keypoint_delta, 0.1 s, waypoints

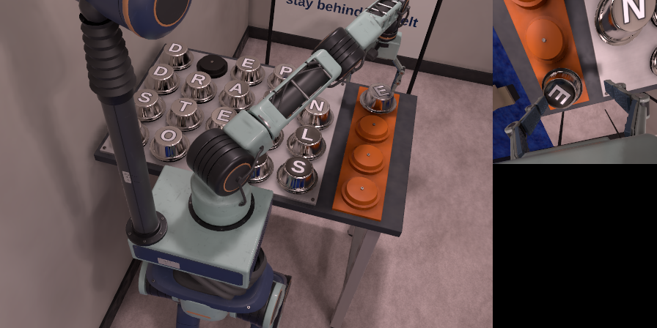R 412 1050 1199, 0 100 0, -96 0 29, 126. Base. Camera 1127, 2 77 64, 100 -3 0

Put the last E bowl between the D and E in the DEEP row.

R532500490503498496506501506 B501500500
